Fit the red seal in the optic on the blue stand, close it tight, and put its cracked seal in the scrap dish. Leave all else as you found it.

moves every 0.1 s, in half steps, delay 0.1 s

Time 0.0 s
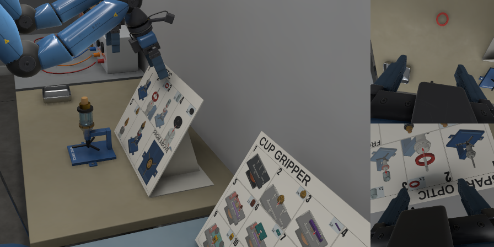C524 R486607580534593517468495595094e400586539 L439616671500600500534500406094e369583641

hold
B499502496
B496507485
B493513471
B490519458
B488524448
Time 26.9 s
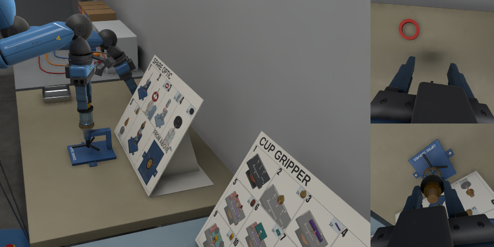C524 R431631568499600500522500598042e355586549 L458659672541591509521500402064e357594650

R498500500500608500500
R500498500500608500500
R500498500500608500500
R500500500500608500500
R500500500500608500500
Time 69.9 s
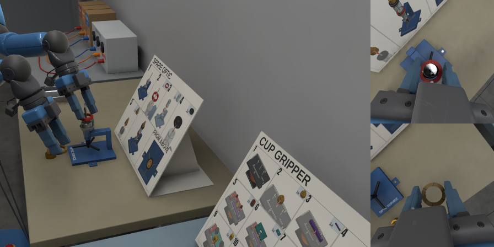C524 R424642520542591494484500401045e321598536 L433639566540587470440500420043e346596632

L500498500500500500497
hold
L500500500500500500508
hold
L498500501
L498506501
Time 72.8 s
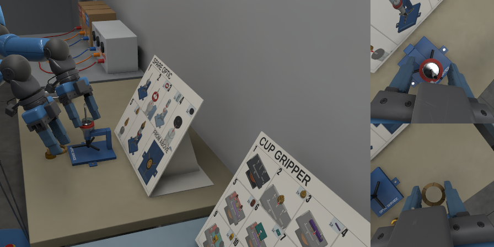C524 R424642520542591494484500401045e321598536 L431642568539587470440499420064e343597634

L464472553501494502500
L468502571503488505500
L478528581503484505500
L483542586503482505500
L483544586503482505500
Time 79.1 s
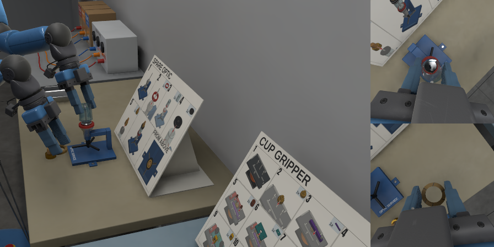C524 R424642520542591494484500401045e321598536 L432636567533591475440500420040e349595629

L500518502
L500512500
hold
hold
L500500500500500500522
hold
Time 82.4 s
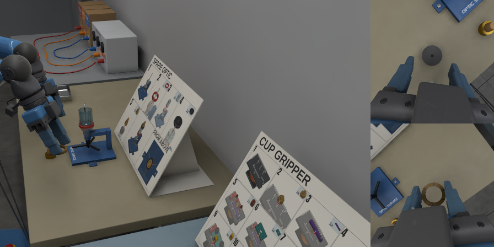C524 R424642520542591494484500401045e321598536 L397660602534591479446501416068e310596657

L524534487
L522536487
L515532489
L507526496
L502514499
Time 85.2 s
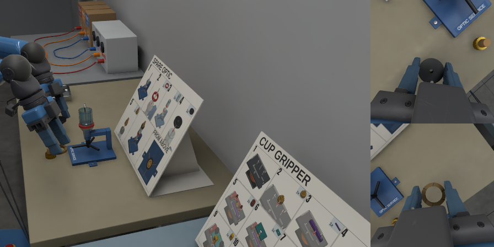C524 R424641520542591494484500401045e321598536 L404655596534592478446500416046e319598651

L541428457
L543428457500504500500
L543430457500504500500
L544430455500504500500
L547434452500504500500
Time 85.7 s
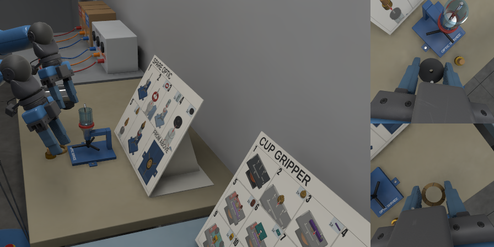C524 R424642520542591494484500401045e321598536 L416635584533591477443500418046e334599641

L552442449500504500500
L555460443500504500500
L555480443
L541498458500502500500
L524508477
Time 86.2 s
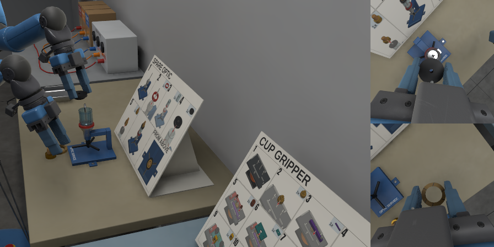C524 R424642520542591494484500401045e321598536 L431624569532592476440500420046e351595628

L508508492
hold
L498500501
hold
hold
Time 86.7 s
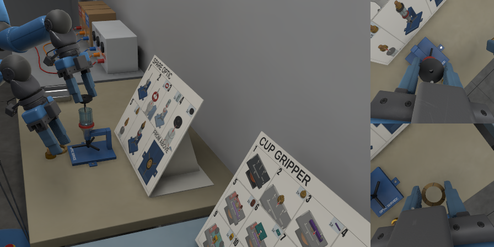C524 R424641520542591494484500401045e321598536 L432626567532591476440500420046e352594627

L500504498
L500510500
L498512500
L498510500
L500506500
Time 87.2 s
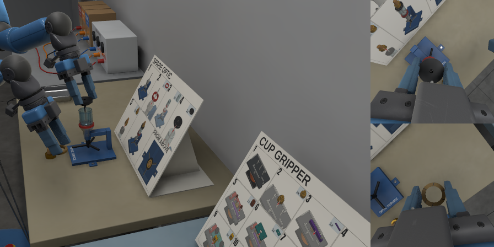C524 R424642520542591494484500401045e321598536 L432628567532592476440500420046e352594627

hold
hold
hold
L500510500
L500522502
L498524501
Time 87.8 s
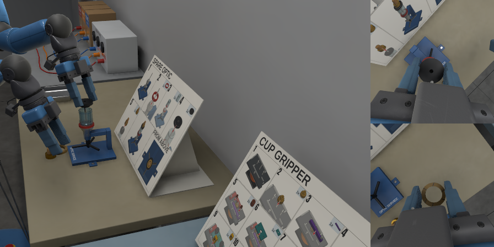C524 R424642520542591494484500401045e321598536 L433630567532592476440500420046e351595628

L498522500
L500514500
hold
hold
L500502500500500500522
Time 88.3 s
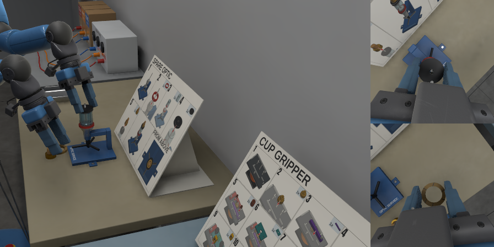C524 R424642520542591494484500401045e321598536 L432634567532591475440500420046e351595628

hold
hold
hold
L500500500
hold
hold
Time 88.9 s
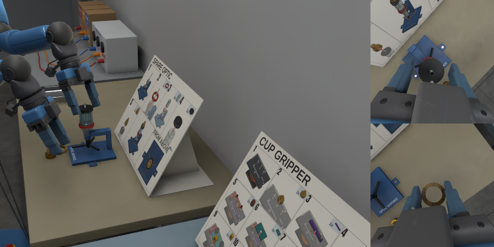C524 R424642520542591494484500401045e321598536 L432634567532591476440500420068e351595628

hold
L486480509
L471462520502500500484
L454468528503502503500
L442490527506504508500
L436528517509506513500
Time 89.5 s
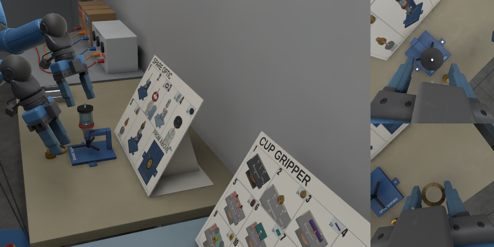C524 R424642520542591494484500401045e321598536 L425628571531592477439500421068e345597632

L437562507513508515500
L440580494515512516500
L445582482515514516500
L451580474515514516500
L455574466515514516500
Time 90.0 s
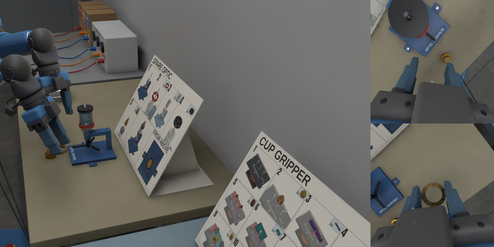C524 R424642520542591494484500401045e321598536 L408647571515598487431501427052e342597632

L464560469511512513500
L475542475508510510500
L487522487
hold
hold
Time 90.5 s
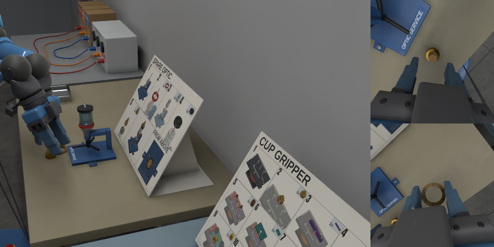C524 R424642520542591494484500401045e321598536 L401659564506600494425501434052e345596627

hold
L503516497505500505500
L506534493510500511500
L506540493508500508500
L503538497505500503500
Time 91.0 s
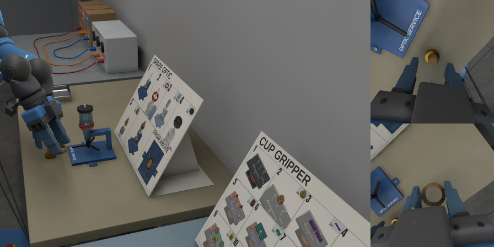C524 R424641520542591494484500401045e321598536 L402664563501600499425500434052e349594622

L500534500
L500528500
L500516500
hold
hold
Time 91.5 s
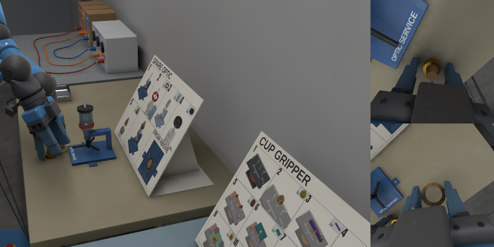C524 R424642520542591494484500401045e321598536 L402672563500600500425500434052e350593621

hold
L500500502500500502468
hold
hold
hold
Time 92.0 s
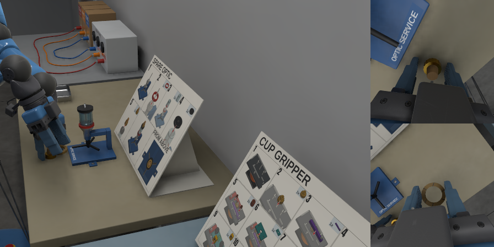C524 R424642520542591494484500401045e321598536 L402672563499600500425500434042e351593621

hold
hold
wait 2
L500478500
L500458500
L498454500
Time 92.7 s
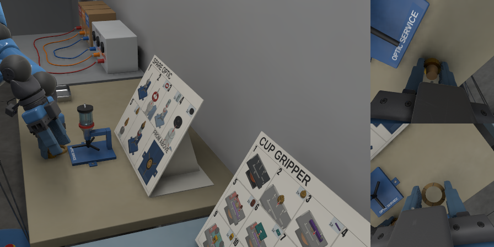C524 R424642520542591494484500401045e321598536 L402668563500600500425500434031e350594622

L498460500
L500476500
L500492500
hold
hold
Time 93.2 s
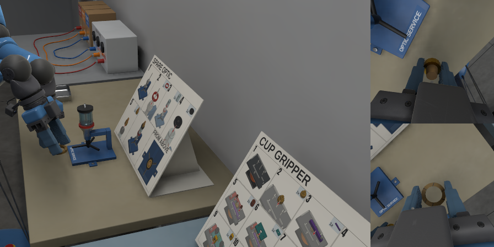C524 R424642520542591494484500401045e321598536 L402662563499600500425500434031e349594622

L508476500497498495500
L516450502494496492500
L522426503490496489500
L530410503488494489500
L538406503490492489500
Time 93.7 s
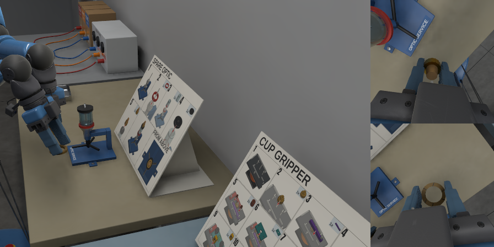C524 R424642520542591494484500401045e321598536 L407646564507599493428500431031e348595625

L542408504492492492500
L552414506495490497500
L561426511500488502500
L569456515510486511500
L570484517516486518500
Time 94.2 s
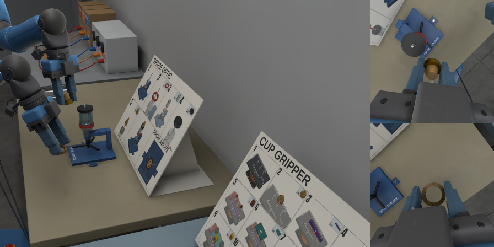C524 R424641520542591494484500401045e321598536 L422626566508599492435499424031e359590619

L552502515513490515500
L531508509508494508500
L513506505
hold
hold
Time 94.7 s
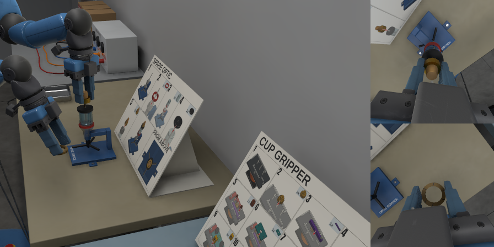C524 R424642520542591494484500401045e321598536 L431627568500600500440500420031e368585615

hold
L498506500
L500512500501498502500
L500514500
L500512500500500500500
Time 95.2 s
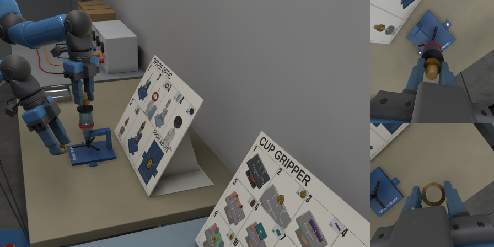C524 R424642520542591494484500401045e321598536 L431629568499600501440500420031e368585615

L498506500
hold
hold
hold
L500506500
L500512500
